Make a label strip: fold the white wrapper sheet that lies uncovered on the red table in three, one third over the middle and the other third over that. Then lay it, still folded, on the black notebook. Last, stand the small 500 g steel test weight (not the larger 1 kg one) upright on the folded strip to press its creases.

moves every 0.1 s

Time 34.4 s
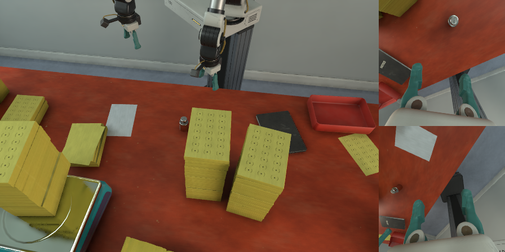C554 R442661473500600500440500580072e471571535 L515676431500600500440500580072e531562476

R500499502 L500499501
R499499507 L495501502500501500500
R497500515 L487505502500503500500
R492501530 L472511502500506500500
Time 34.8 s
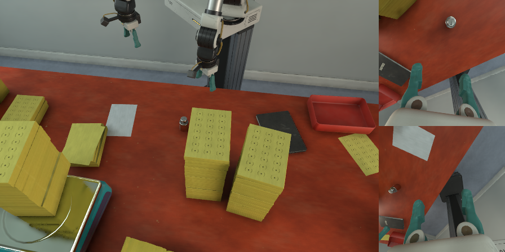C554 R441662476500600500440500580072e471570537 L512678431500600500443500582072e530563475

R487502545 L458517502500509500500
R485503557 L447522502499512500500
R484503561 L444523502499513500500
R484503563 L443523502499513501500
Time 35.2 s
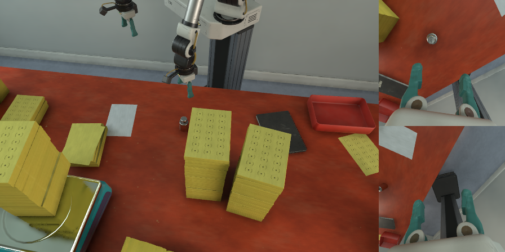C554 R435663498500600500440500580072e471563548 L491687432501600500457500590072e520569468

R484503563 L443523502500513501500
R484503563 L443523502500513501500
R484503562 L443523502499512501500
R485503561 L444523502499512501500
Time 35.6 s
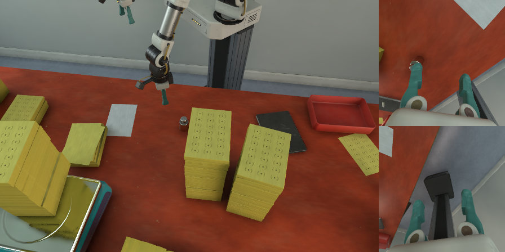C554 R428665523500600499440500580072e472559559 L468697432501600500473500596072e506581462

R485503560 L444524502499513501500
R487502551 L443524502499513501500
R491501537 L443524501499513501500
R495501521 L444523501500513501500
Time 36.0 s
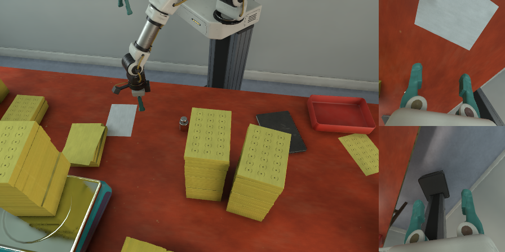C554 R424666541500600499440500580072e473558566 L445707433501600500491500600072e494596461

R498500509 L444523501500512501500
L454519501499510501500
R501499501 L467514501499508501500
L481507500
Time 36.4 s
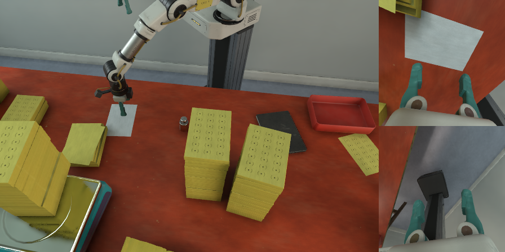C554 R423666542500600500440500580072e473558566 L428715434501600501504499600072e485615463

hold
hold
L501499500
hold
hold
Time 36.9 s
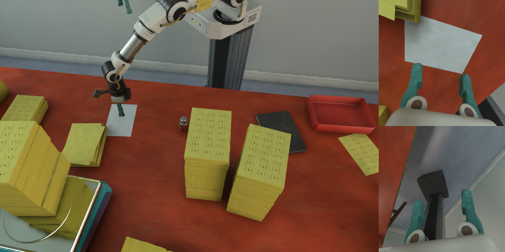C554 R423666542500600500440500580072e473558566 L427715433500600500504500600072e484618463

hold
L501498500
hold
hold
R501499501 L500499500500501501494
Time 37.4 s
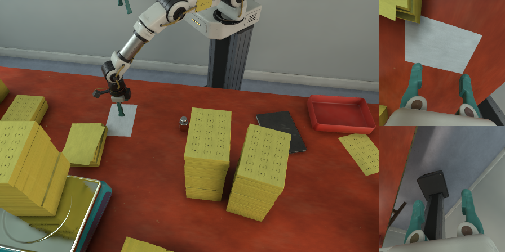C554 R423666542500600500440500580072e473558566 L427715433500600500504500600072e485618463

L497500499499500503500
L493503497498500506477
L486507494497499510500
L479510491496499514462
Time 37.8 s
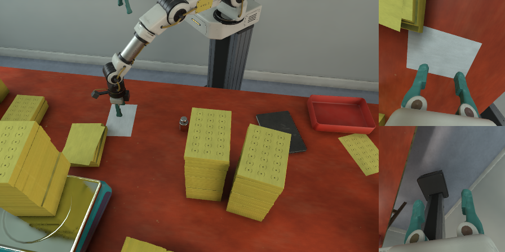C554 R423666542500600500440500580072e473558566 L423717431490600497504503600037e485619463

R501499500 L475511489495499517500
L473512488494499518484
L474515487493498518500
L476517487492498516496
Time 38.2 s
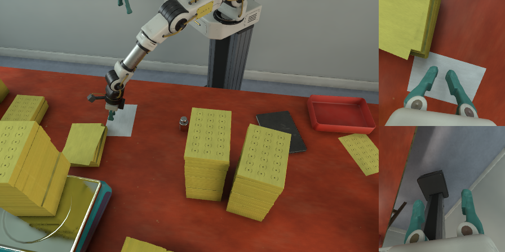C554 R424666542500600500440500580072e473558566 L412723426468594489500511599014e485626462

L483519490493498511500
L490519493494498505500
L497514496
L500508498
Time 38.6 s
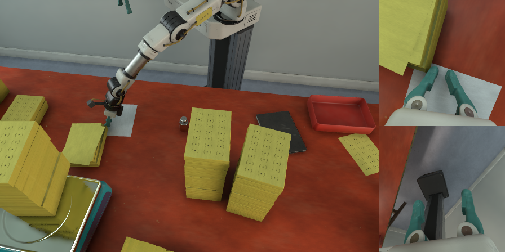C554 R423666542500600500440500580072e473558567 L408730423463591483497517598014e485638465

L501503500
hold
hold
hold
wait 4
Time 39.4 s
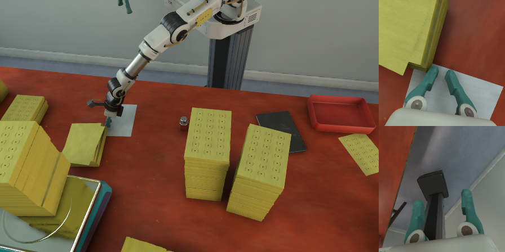C554 R424666542500600500440500580072e473558566 L408730423462591483497518598014e485640465

hold
hold
hold
hold
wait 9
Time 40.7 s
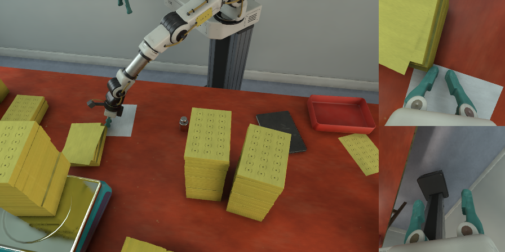C554 R424666542500600500440500580072e473558566 L408730423462591483497518598014e485640465

hold
hold
hold
hold
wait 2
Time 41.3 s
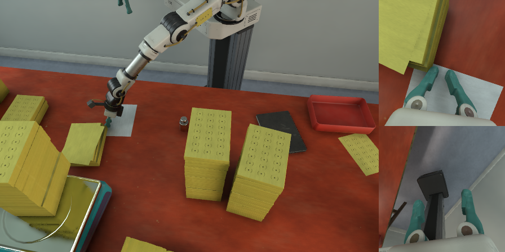C554 R424666542500600500440500580072e473558566 L408730423462591483497518598014e485640465

hold
hold
hold
hold
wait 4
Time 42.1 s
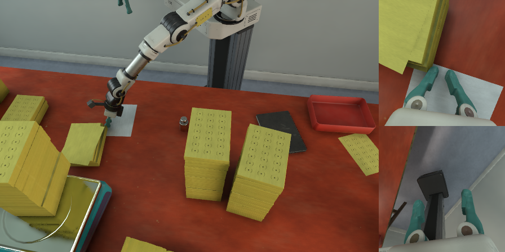C554 R424666542500600500440500580072e473558566 L408730423462591483497518598014e485640465

hold
hold
hold
hold
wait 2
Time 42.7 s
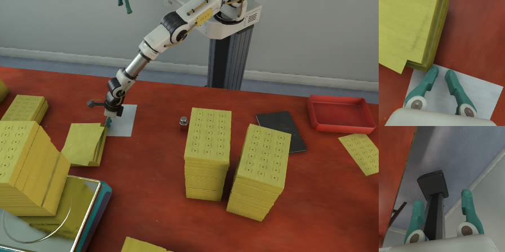C554 R424666542500600500440500580072e473558566 L408730423462591483497518598014e485640465

hold
hold
hold
hold
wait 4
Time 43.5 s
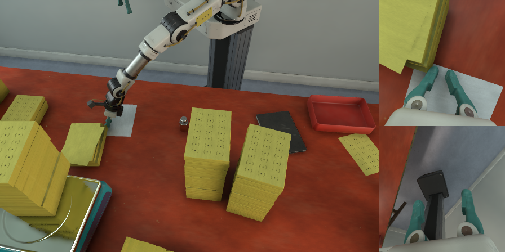C554 R424666542500600500440500580072e473558566 L408730423462591483497518598014e485640465

L501501502501501500504
L501501503502501500516
L502500505504502500500
L502500507506502500530
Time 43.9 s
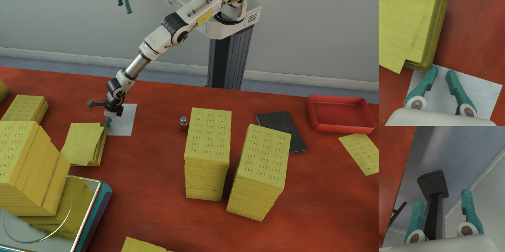C554 R423666542500600500440500580072e473558566 L408729424462591487499514599025e486640465

L502500509506502500500
L502502510504502499521
L501502511503502499500
L502502511503501500513
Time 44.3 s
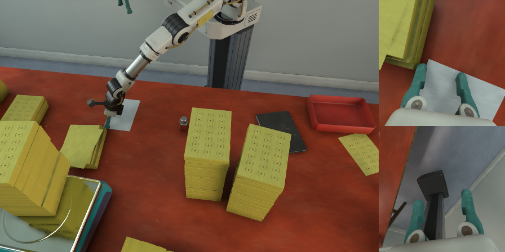C554 R424666542500600500440500580072e473558566 L408730427462592493501508600062e486640464

L505502512503501500500
L509501511502501500500
L518501509
L525499507500501499500
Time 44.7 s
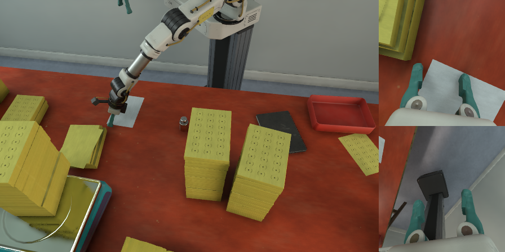C554 R423666542500600500440500580072e473558566 L413730431462592495502506600070e487634461

L527493505501501495500
L525485507501501491500
L525478519501500486500
L527477534502500483500
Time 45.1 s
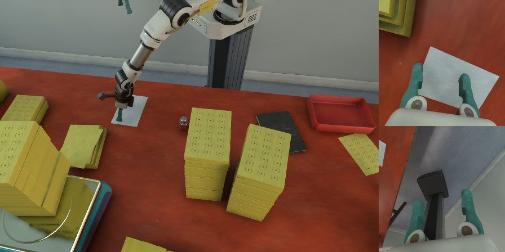C554 R424666542500600500440500580072e473558566 L423724436474596497503504600070e487620460

L528478544502500481500
L528480546502501481500
L523485537502501484500
L516490526502500489500
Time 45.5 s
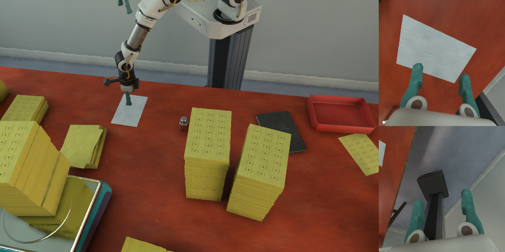C554 R423666542500600500440500580072e473558566 L433717452496600499505501600070e483606469

L509494514501500494500
hold
hold
hold
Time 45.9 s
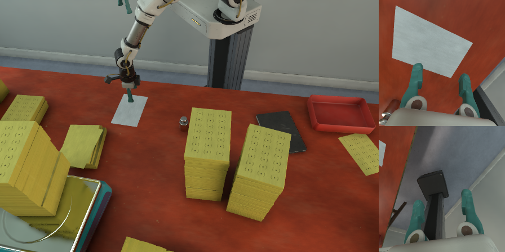C554 R423666542500600500440500580072e473558566 L434716454499600499505501600070e482604471

L500504500500502499500
L498511500500505500500
L496521500500509500500
L495528500500511500500
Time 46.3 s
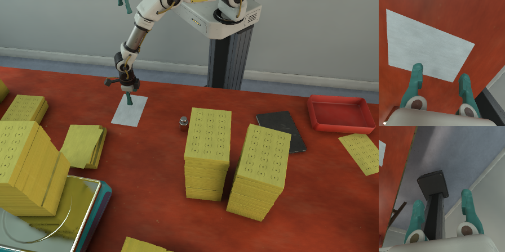C554 R423666542500600500440500580072e473558566 L433723454500600500513500599070e481609471

L496528500500508500500
L498522500500504501500
L500515500
L501509500
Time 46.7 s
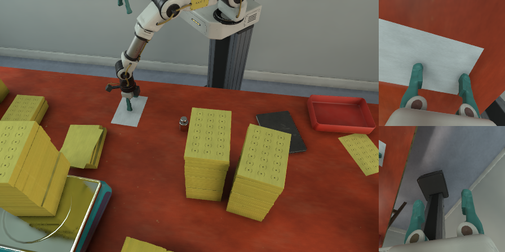C554 R423666542500600500440500580072e473558566 L431731454500600500519500598070e480619470

hold
hold
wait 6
L501498501
L501495501
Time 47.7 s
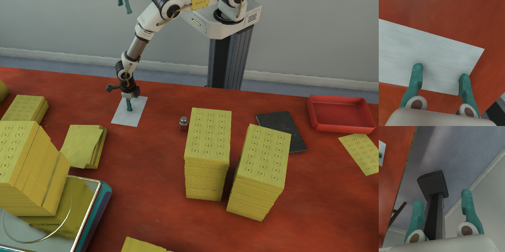C554 R423666542500600500440500580072e473558566 L432731454499600500519500598070e480619470

L499495498
L498497497
L499502497
L500505499
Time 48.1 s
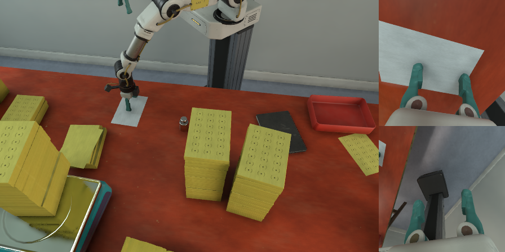C554 R423666542500600500440500580072e473558566 L431730453499600500519500598070e480619470

hold
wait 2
L501500500500500500490
L502500500500500500490
L502499500500500500490
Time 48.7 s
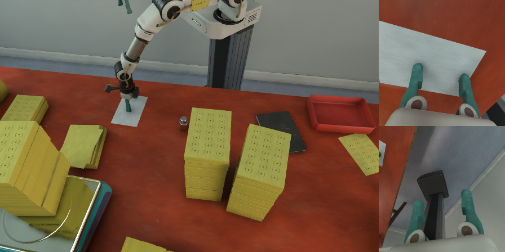C554 R423666542500600500440500580072e473558566 L431731453499600500519500598070e480620470

L503499500
L503499500500500500490
L503500500500500500490
L503499500500500500490
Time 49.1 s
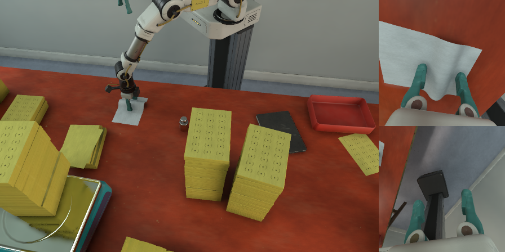C554 R423666542500600500440500580072e473558566 L431731453499600500519500598050e480619470

L503499500500500500490
L502498500500500500490
L501497501500500500490
L501495501500500500490
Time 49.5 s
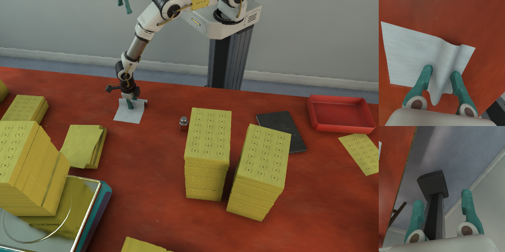C554 R423666542500600500440500580072e473558566 L432730452499600500519500598030e480618469

L501495501500500500490
L501494500500500500490
L500494500500500500490
L500494500500500500490
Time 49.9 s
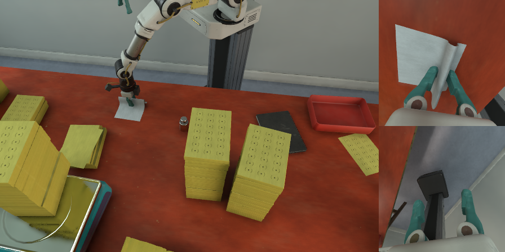C554 R423666542500600500440500580072e473558566 L432728452500600500519500598010e481617469

L501495501500500500495
L501496500500500500495
L501498500500500500507
L501498500
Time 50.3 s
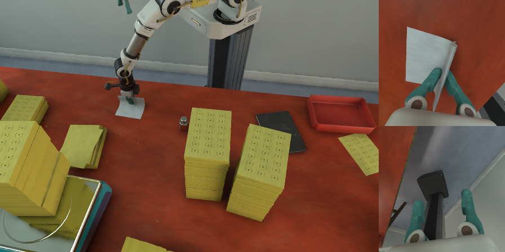C554 R423666542500600500440500580072e473558566 L432727452500600500519500598001e481616469

L500498501500500500527
L499496501
L499494500500500500526
L498489498
